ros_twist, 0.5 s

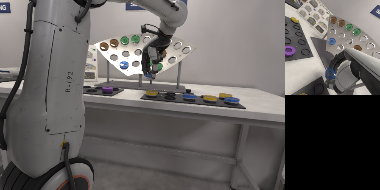R 640 -77 953, 18 2 -98, 81 56 16, 46, tips 21 32 176, 34 98 178, 9 100 178, -14 59 81, -31 59 73. Base. Camera -144 -202 1007, 96 20 -21, 21 -98 5

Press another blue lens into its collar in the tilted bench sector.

twist: {linear: {x: 0.098, y: 0.109, z: 0.107}, angular: {x: 0.09, y: -0.67, z: -0.04}}
gripper: {position: 0.031}
thumb: {thumb_x: 0.000, thumb_y: 0.000, thumb_z: 0.000}
index: {index_x: 0.000, index_y: 0.000, index_z: 0.000}
middle: {middle_x: 0.000, middle_y: 0.000, middle_z: 0.000}
ring: {ring_x: 0.001, ring_y: 0.003, ring_z: -0.001}
little: {little_x: -0.001, little_y: 0.002, little_z: -0.002}
cmd_vel: {linear: {x: 0.000, y: 0.000}, angular: {z: 0.000}}
